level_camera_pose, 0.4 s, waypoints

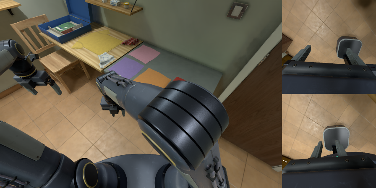R -110 533 293, 0 100 1, 100 0 1, 40. L -458 463 372, 0 100 0, 100 0 0, 110. Base. Head 0 52. Camera 1537, 0 79 62, 100 0 0
R472633323500600501600500501040 L385616343500600500600500500110 B500500500 E500500

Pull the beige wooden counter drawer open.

R472633323500600500600500501040 B506625410
